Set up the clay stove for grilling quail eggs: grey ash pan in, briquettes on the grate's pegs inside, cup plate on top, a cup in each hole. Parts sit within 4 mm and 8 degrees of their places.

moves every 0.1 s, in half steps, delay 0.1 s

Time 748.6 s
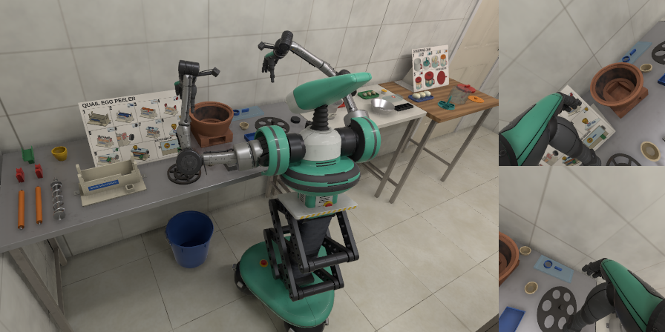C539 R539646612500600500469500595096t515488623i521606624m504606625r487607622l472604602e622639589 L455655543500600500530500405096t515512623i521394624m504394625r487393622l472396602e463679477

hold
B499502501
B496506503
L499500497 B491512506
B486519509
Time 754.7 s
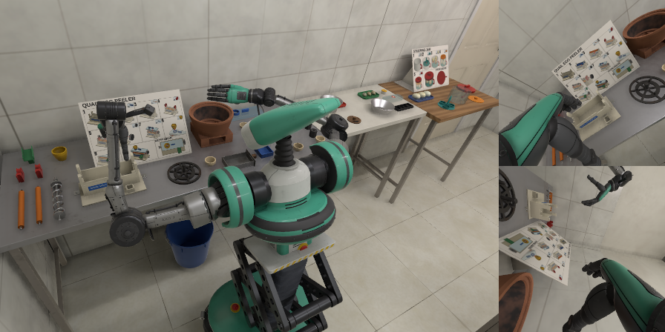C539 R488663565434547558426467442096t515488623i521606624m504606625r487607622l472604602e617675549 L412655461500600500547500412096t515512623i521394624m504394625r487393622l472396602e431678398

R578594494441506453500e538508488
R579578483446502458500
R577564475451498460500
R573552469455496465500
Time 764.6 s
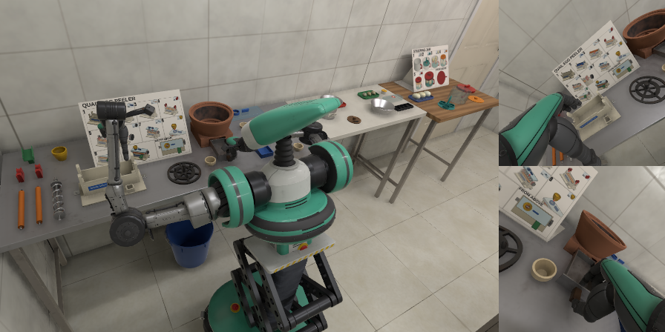C539 R498716539486597519458477588015t515525624i515565625m507545562r490543556l478542551e590684551 L412655460500600500547500412096t515512623i521394624m504394625r487393622l472396602e431678398

R492498516
R495498509
R498498504
hold
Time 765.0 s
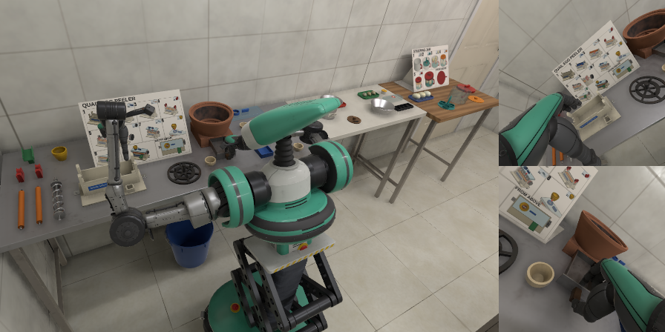C539 R497716542486597519458477588015t515525624i515565625m507545562r490543556l478542551e590683551 L412655461500600500547500412096t515512623i521394624m504394625r487393622l472396602e431678398

hold
R496498512
R490500524
R483500536
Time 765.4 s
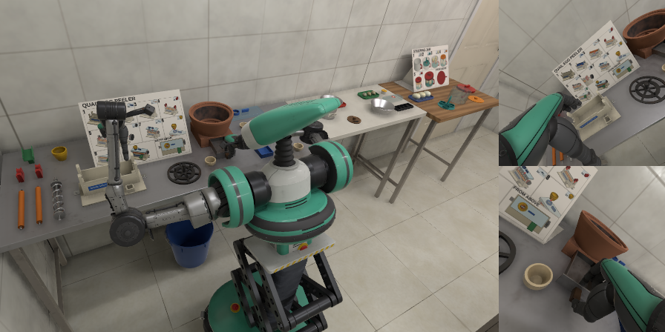C539 R496716544487597519458477588015t515525624i515565625m507545562r490543556l478542551e590683551 L412655460500600500547500412096t515512623i521394624m504394625r487393622l472396602e431678398

R479500543
R477500547
R478500545
R483500536e497494501
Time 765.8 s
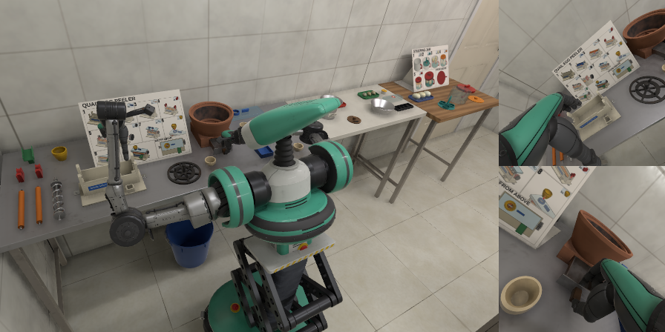C539 R492716554487597519458477588015t515525624i515565625m507545562r490543556l478542551e590683551 L412655460500600500547500412096t515512623i521394624m504394625r487393622l472396602e431678398

R490502524e497492501
R495500513e500496500
hold
hold
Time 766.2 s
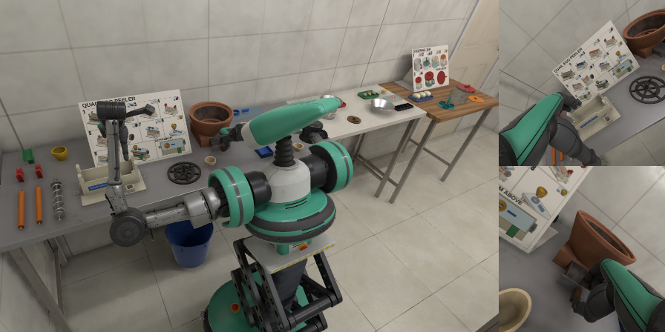C539 R490716557486597519458477588015t514525624i515564624m507545562r490543556l478542551e590682551 L412655460500600500547500412096t515512623i521394624m504394625r487393622l472396602e431678398

R500502500
Rt502519495i503483495
Rt501507499i501494499
Rt500499500i500501500
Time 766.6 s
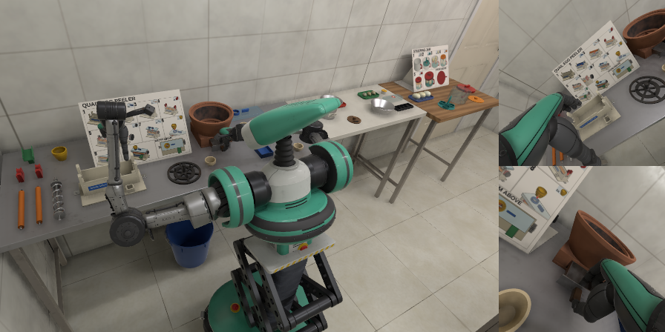C539 R490716557486597519458477588016t514524624i515565625m507545562r490543556l478542551e590682551 L412655460500600500547500412096t515512623i521394624m504394625r487393622l472396602e431678398

Rt500499500i500501500
Rt500499500i500502500
Rt500499500i500502500
Rt500496499i500506500m500499502r500499501l500499501
Rt501496500i500507501m500499506r500497503l500500503
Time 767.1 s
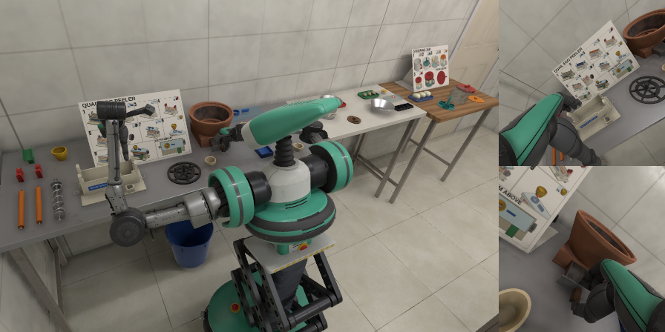C539 R490716558486597519458477588020t514521624i515567625m507545563r490543556l478542551e590683551 L412655460500600500547500412096t515512623i521394624m504394625r487393622l472396602e431678398

Rt501498500m500498507r500498506l500499504
Ri500503500m500499507l501497504
Rm500500506r500500503l501498504
R501496498504500500500i500501500r500500502l501499504
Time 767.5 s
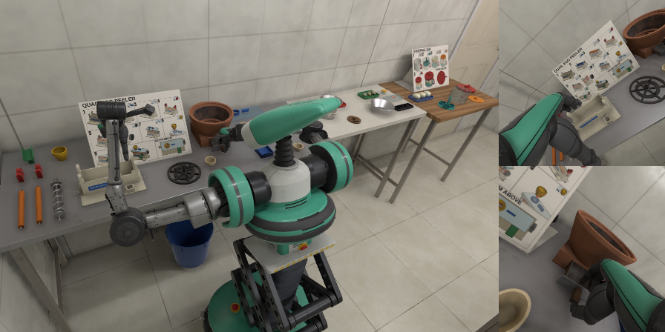C539 R490716558486597519458477588025t515518624i515574625m507543571r490540562l478539556e590683551 L412655460500600500547500412096t515512623i521394624m504394625r487393622l472396602e431678398

R499490497510500503500r500500502
R497486496516502504500r500500502
R498482495520502506500r500500502l500500501
R502482492516500504500r500500502
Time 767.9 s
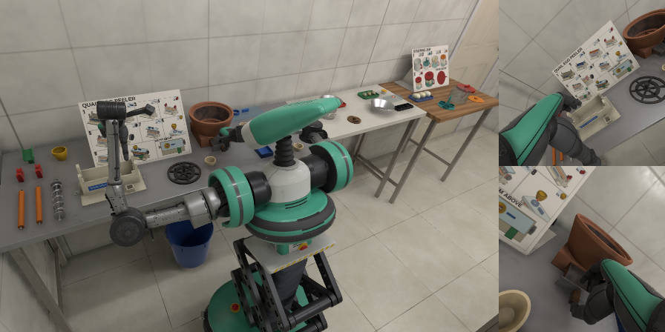C539 R490714557485595527459469586026t515519624i515575625m507543574r490540564l479539559e589682551 L412655460500600500547500412096t515512623i521394624m504394625r487393622l472396602e431678398

R507486488509500500500
R512490473497502496500
R520492458484502492500
R525496448475500487500e496494500
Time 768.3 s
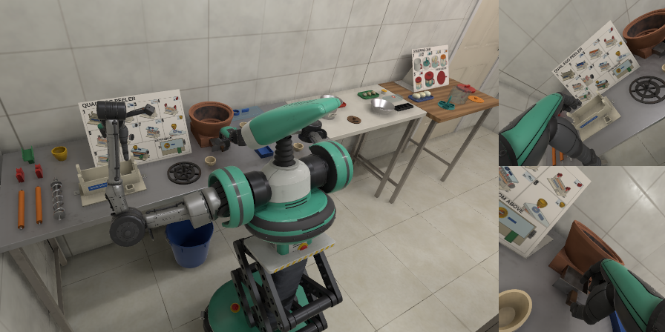C539 R492711553485594530459467585026t515519624i515575625m507543574r490540566l478539560e588681551 L412655461500600500547500412096t515512623i521394624m504394625r487393622l472396602e431678398

R526502446470500484500
R522520455470500484500
R514540469472500485500
R505544491477500488500
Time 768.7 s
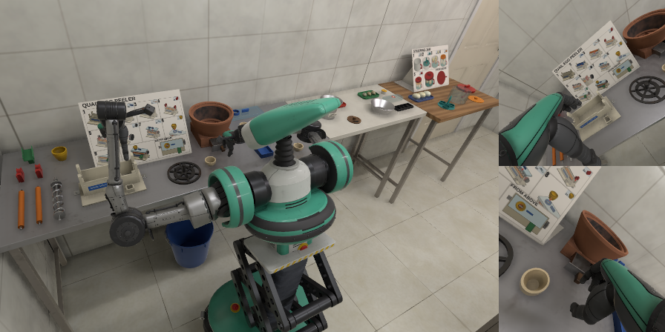C539 R497714542495599510457489590026t515519624i515575625m507543574r490540566l478539560e587683550 L412655460500600500547500412096t515512623i521394624m504394625r487393622l472396602e431678398

R499538506484500492500
R491520522491500495500
R485502533
R481490535e497488501
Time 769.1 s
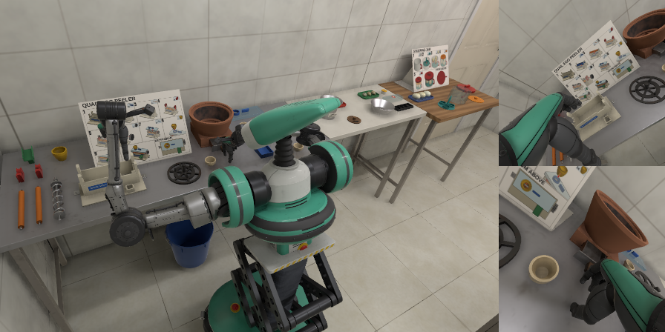C539 R496721544501600499457501590025t515519624i515574625m507543574r490540566l478539560e586685550 L412655460500600500547500412096t515512623i521394624m504394625r487393622l472396602e431678398

R481490535e495486502
R482492534
R483496532i500501500
R486496527
